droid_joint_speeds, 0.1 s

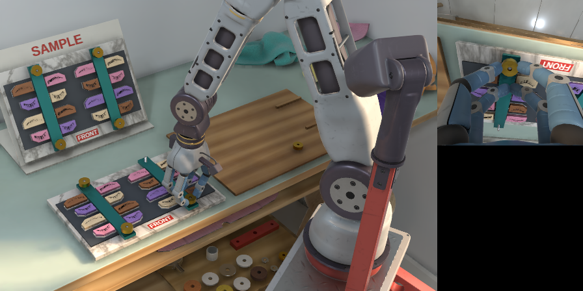R joints -1 19 139 -4 18 -70, 664 3 46, 7 -2 -100, 25 97 0, 19, tips 18 -17 147, 18 17 146, -18 6 143, -18 -7 142. Torso joints 383. Base. Camera 94 1056 1051, 34 -73 -59, -89 -46 5

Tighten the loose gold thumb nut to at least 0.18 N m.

[0.01, 0.00, 0.00, -0.26, 0.10, 2.13, 0.97, 0.000, 0.000, 0.000, 0.000, 0.000, 0.000, 0.000, 0.000, 0.000, 0.000, 0.000, 0.000, 0.000, 0.000, 0.000, 0.00]
